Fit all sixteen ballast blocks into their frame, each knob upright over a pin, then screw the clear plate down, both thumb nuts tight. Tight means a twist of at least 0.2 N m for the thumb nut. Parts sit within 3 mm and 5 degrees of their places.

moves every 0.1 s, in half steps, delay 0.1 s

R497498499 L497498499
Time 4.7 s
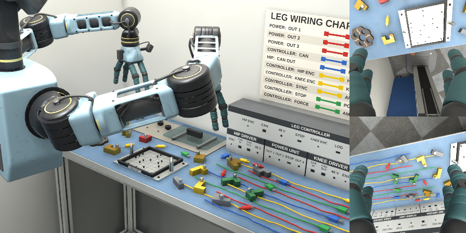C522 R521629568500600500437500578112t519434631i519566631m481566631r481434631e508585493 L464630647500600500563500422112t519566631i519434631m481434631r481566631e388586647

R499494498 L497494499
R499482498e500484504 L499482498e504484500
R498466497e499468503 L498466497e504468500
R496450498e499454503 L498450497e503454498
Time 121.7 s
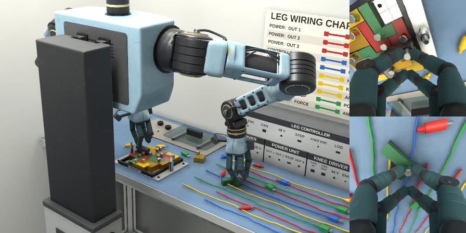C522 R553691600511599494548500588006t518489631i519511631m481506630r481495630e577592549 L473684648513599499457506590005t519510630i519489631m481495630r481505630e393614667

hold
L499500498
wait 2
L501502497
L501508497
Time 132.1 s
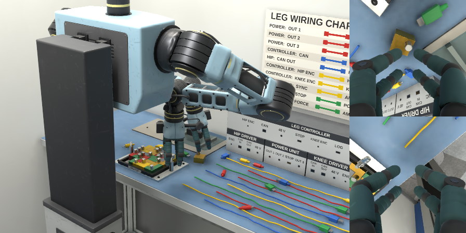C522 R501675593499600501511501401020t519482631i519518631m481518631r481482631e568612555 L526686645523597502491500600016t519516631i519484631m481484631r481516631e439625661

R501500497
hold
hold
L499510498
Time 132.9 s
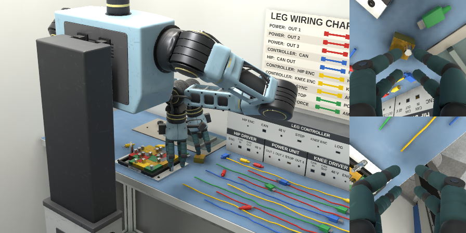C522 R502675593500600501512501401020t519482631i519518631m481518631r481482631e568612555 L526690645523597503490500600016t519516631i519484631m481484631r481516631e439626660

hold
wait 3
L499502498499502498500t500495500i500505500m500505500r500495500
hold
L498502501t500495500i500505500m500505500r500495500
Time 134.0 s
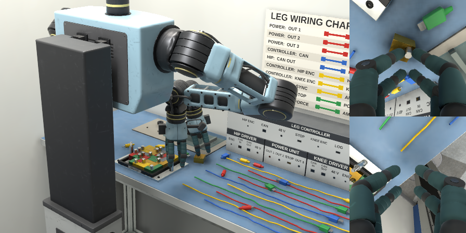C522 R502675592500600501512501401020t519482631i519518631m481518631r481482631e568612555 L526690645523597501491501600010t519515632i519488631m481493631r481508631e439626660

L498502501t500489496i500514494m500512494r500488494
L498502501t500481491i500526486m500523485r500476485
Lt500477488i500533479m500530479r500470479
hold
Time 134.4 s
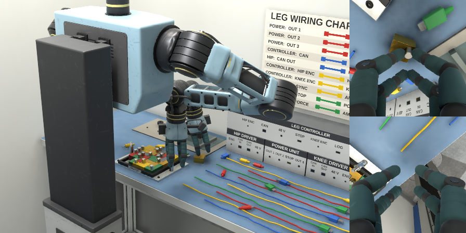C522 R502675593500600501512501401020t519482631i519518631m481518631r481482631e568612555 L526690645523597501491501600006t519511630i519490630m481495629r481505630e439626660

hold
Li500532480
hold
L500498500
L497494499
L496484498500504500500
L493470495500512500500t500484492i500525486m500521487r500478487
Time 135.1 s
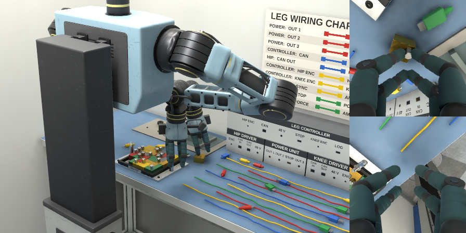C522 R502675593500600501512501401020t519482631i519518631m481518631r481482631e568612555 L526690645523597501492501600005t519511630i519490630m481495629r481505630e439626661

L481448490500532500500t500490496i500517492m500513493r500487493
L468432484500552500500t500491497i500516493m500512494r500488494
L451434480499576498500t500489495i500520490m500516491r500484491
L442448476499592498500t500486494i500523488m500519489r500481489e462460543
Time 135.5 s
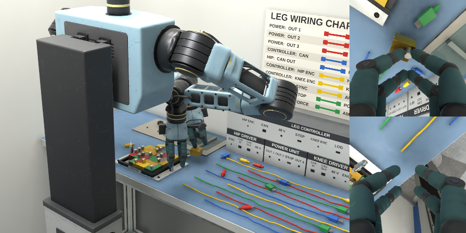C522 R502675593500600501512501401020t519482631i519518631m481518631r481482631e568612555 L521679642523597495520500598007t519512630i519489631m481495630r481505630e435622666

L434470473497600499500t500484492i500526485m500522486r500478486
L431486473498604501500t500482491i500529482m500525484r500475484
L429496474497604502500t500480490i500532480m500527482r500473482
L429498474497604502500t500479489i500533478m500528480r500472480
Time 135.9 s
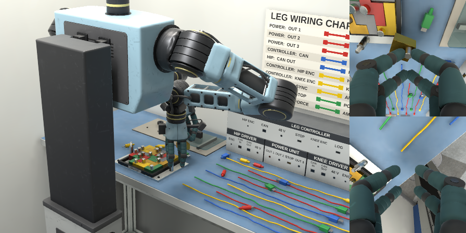C522 R502675593500600501512501401020t519482631i519518631m481518631r481482631e568612555 L508676637515597480579501561005t519511630i519490631m481495629r481505630e428616672

L427498477497604502500
L425498478498606501500
L426498480498606501500
L426498483499604503500
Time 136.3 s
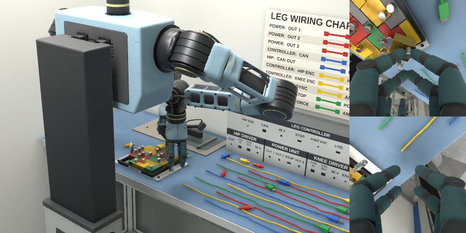C522 R501675593500600501512501401020t519482631i519518631m481518631r481482631e568612555 L494676634499597475600501501005t519511630i519490631m481495629r481505629e424612674

L426498483498604504500
L428498486499604503500
L428498486499604503500
L428498491499604503500
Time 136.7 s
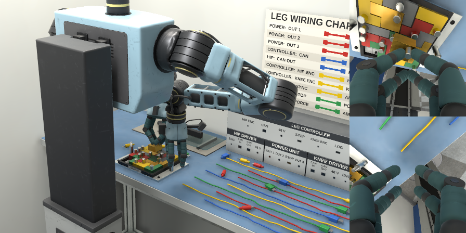C522 R502675593500600501512501401020t519482631i519518631m481518631r481482631e568612555 L481676632484597481581502441005t519511630i519490631m481495629r481505629e423609676

L429498492499604503500
L432498493499604503500
L432498493500604504500
L434498494502604503500
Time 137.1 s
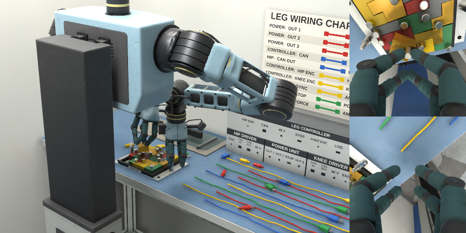C522 R501675593500600501512501401020t519482631i519518631m481518631r481482631e568612555 L468676631474596495529503404005t519511630i519490631m481495629r481505629e422607678

L440500495502600503500
L444504495501594502500
L456510495499574503500
L470514496501550502500
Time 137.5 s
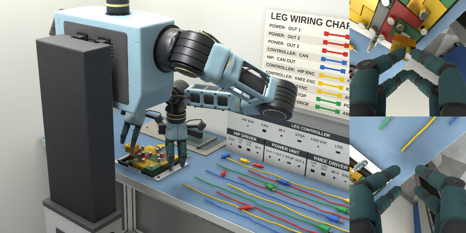C522 R501675593500600501512501401020t519482631i519518631m481518631r481482631e568612555 L459677631474596510476503403005t519511630i519490631m481495629r481505629e422605678

L485510497501526502500
hold
hold
hold
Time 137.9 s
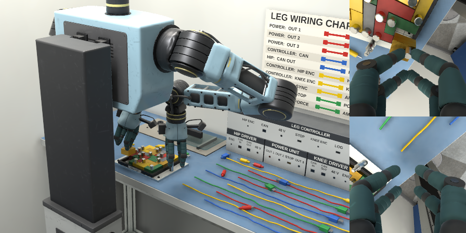C522 R502675593500600501512501401020t519482631i519518631m481518631r481482631e568612555 L458678631474596512469503405005t519511630i519490631m481495629r481505629e422605678

L498500497504502502500
L498504497507506505500
L498512497
L499518498505502501500
L499518498
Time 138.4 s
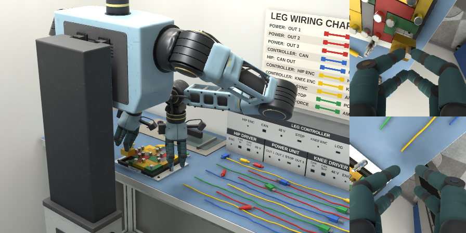C522 R502675593500600501512501401020t519482631i519518631m481518631r481482631e568612555 L458680631473595516466506406005t519511630i519490631m481495629r481505629e425607677

L497514499
L499512498500500500500
L499510498
L499506498
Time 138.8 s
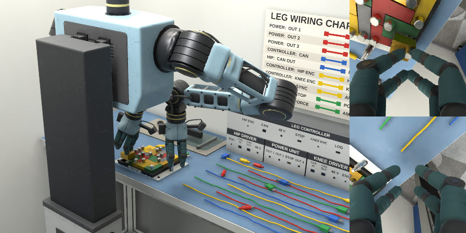C522 R501675593500600501512501401020t519482631i519518631m481518631r481482631e568612555 L458683631472595516466506406005t519511630i519490631m481495629r481505629e426608677

L499502498
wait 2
Lt500480489i501533477
hold
L501502497
L502506499
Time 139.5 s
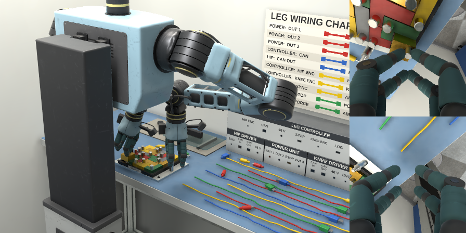C522 R502675593500600501512501401020t519482631i519518631m481518631r481482631e568612555 L458684631472595516466506406005t519511630i519490631m481495629r481505629e426608677

L502512499
L501512497
hold
hold
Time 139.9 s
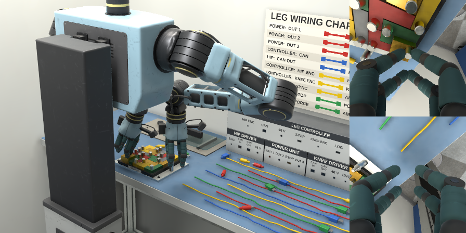C522 R502675593500600501512501401020t519482631i519518631m481518631r481482631e568612555 L458686631473595516466506406005t519511630i519490631m481495629r481505629e426609676

hold
hold
L500498500
L500500500
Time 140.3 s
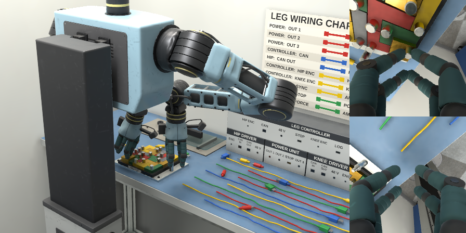C522 R501675593500600501512501401020t519482631i519518631m481518631r481482631e568612555 L458686631473595516466506406005t519511630i519490631m481495629r481505629e426609676

L498502501
L497504499
L499506498
L499508498
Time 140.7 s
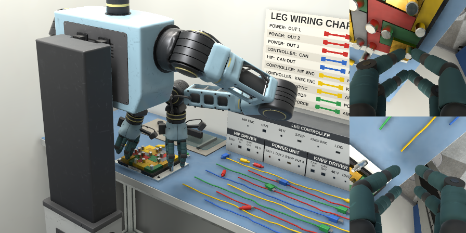C522 R502675593500600501512501401020t519482631i519518631m481518631r481482631e568612555 L458687631472595516466506406005t519511630i519490631m481495629r481505629e426609676

hold
hold
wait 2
Lt499480490i501533477
L497500499
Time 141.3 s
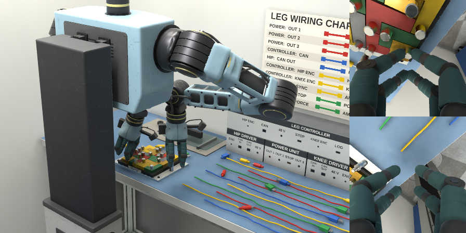C522 R502675593500600501512501401020t519482631i519518631m481518631r481482631e568612555 L458688631473595516466506406005t519511630i519490631m481495629r481505629e426609676

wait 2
L497502499t500490496i501518491m500515492r500485492
Lt501500500i500501500m500499500r500499500
Lt500502500i500498500m500498500r500502500
Lt500504500i500496500m500496500r500504500
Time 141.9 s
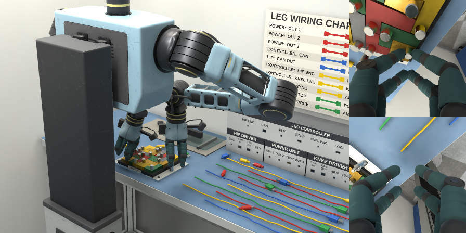C522 R502675593500600501512501401020t519482631i519518631m481518631r481482631e568612555 L458688631473595516466506406008t519513630i519489631m481493630r481506630e426609676

L497500499t500506500i500494500m500492500r500509500
L497498499t500507500i500493500m500491500r500509500
L500486500t500502501i500493501m500492501r500508501
L504472502i500497500
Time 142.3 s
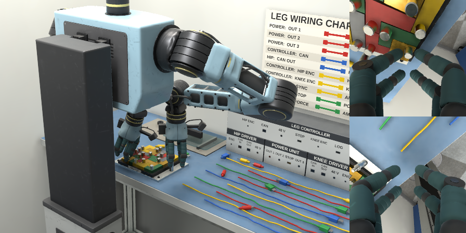C522 R502675593500600501512501401020t519482631i519518631m481518631r481482631e568612555 L458688631473595516466506406020t519519630i519483631m481486630r481514630e426609676

L518454515498504497500
L538444534497508495500t500499500i500501500
L570456561495512491500
L593474582493516488500
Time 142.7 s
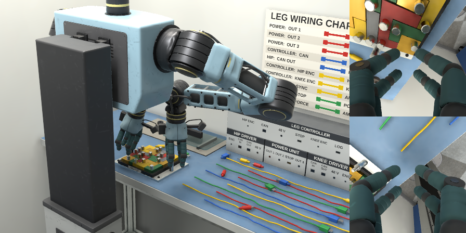C522 R501675593500600501512501401020t519482631i519518631m481518631r481482631e568612555 L464679637476596516463506407020t519518631i519482631m481483631r481517631e425603679

L611490597490518487500r500501500
L616496602489520485500
L618500605488522484500
L618500605490522483500
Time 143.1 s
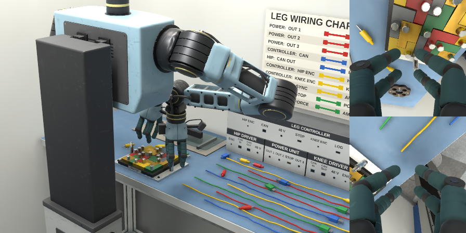C522 R502675593500600501512501401020t519482631i519518631m481518631r481482631e568612555 L485678655485598511452503412020t519518631i519482631m481483631r481518631e429598680

L620502604490520483500
L620500604488520484500
L616502602489520485500
L609500597489520485500
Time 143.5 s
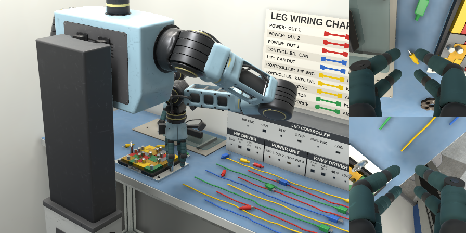C522 R501675593500600501512501401020t519482631i519518631m481518631r481482631e568612555 L507679673494600504442500419020t519518631i519482631m481483631r481518631e439598678

L584500574493516488500
L557500550497510490500
L528500525499506494500
L512500509
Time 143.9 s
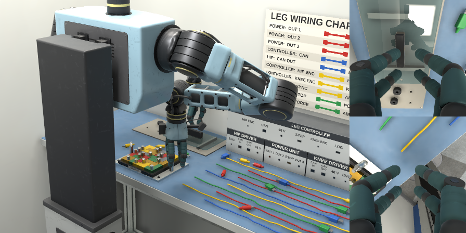C522 R502675593500600501512501401020t519482631i519518631m481518631r481482631e568612555 L520679683499600500436499423020t519518631i519482631m481483631r481518631e448599675

hold
hold
hold
L499508498t500503500i500497500m500496500r500503500
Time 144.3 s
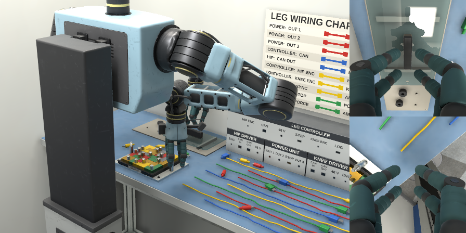C522 R502675593500600501512501401020t519482631i519518631m481518631r481482631e568612555 L521679684500600500435500424020t519518631i519482631m481483631r481518631e448599674

L499516498
L499526498
L497532499
L497536499
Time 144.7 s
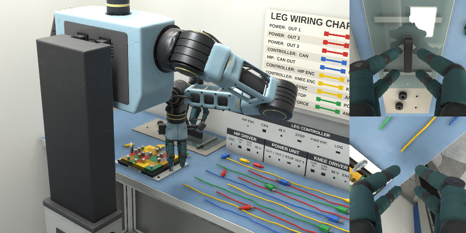C522 R502675593500600501512501401020t519482631i519518631m481518631r481482631e568612555 L521683684500600500435500424026t519521631i519479631m481479631r481521631e450601673

L497534499
L499530498
L498522497502500499500
L498514497
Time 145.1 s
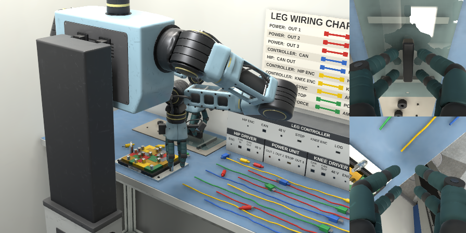C522 R502675593500600501512501401020t519482631i519518631m481518631r481482631e568612555 L521689684500600500435500424026t519521631i519479631m481479631r481521631e451604671

L499508498
hold
hold
hold
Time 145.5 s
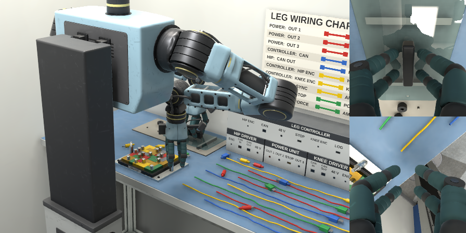C522 R502675593500600501512501401020t519482631i519518631m481518631r481482631e568612555 L521690684500600501435501424026t519521631i519479631m481479631r481521631e451604670

hold
hold
L496498498
L496496498
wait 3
L499498498500498500500t500495500i500505500m500504500r500495500
hold
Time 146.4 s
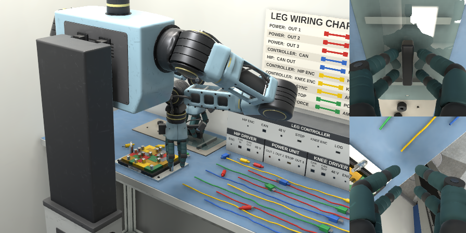C522 R502675593500600501512501401020t519482631i519518631m481518631r481482631e568612555 L521690684500600501435501424026t519521631i519479631m481479631r481521631e451604671

Lt500495500i500505500m500504500
Lt500495500i500505500m500504500r500495500
L497500499500502500500t500495500i500505500m500504500r500495500
Lt500499500i500505500m500504500r500495500
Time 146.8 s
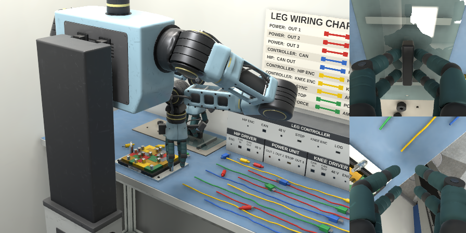C522 R502675593500600501512501401020t519482631i519518631m481518631r481482631e568612555 L521690684500600500436501423014t519515632i519485631m481484631r481515631e451604671

Li500500499m500502500r500501500
Lt500488495i500516493m500514494r500485493
Lt500478489i500530483m500528485r500470483
Lt500472483i500539473m500537474r500461473
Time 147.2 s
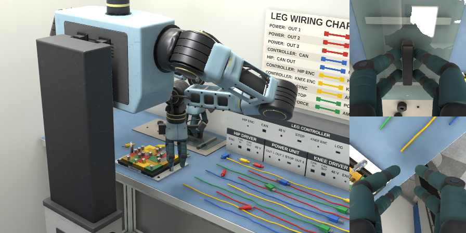C522 R502675593500600501512501401020t519482631i519518631m481518631r481482631e568612555 L521690684500600500435500424011t519513631i519486631m481486631r481513631e451604671

Lt500473484m500537475r500463474
Lt500474485
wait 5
L497496495
L489484485
L477468472
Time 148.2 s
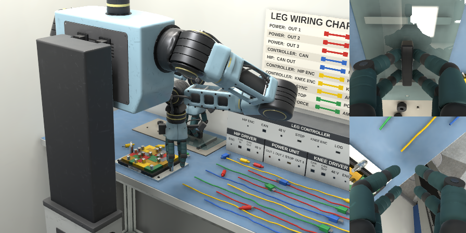C522 R502675593500600501512501401020t519482631i519518631m481518631r481482631e568612555 L520689683500600501435501424009t519512630i519487631m481487630r481512630e450604671

L458444448
L438428425
L426436407
L420454401
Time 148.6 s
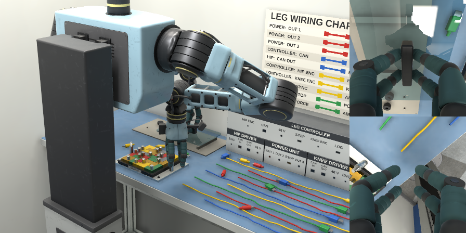C522 R501675593500600501512501401020t519482631i519518631m481518631r481482631e568612555 L509678670501600501435502424009t519512630i519487631m481487630r481512630e438598678

L419476399
L418490397
L420496396
L420498396
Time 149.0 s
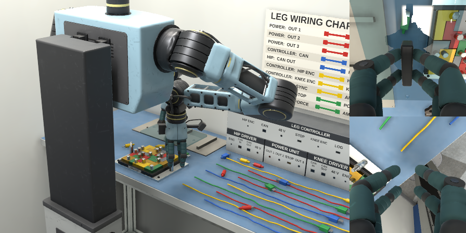C522 R502675593500600501512501401020t519482631i519518631m481518631r481482631e568612555 L495676652501600501435502424009t519512630i519487631m481487630r481512630e428598681

L421500398
L425502405
L440504424e489510497
L457508446
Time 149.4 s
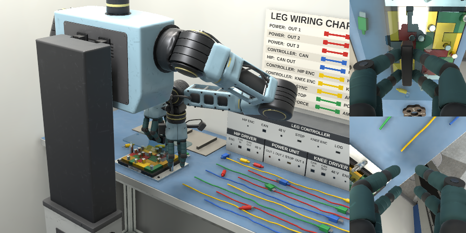C522 R501675593500600501512501401020t519482631i519518631m481518631r481482631e568612555 L483677638501600501435501424009t519512630i519486631m481487630r481512630e423600680

L479506471
hold
hold
hold
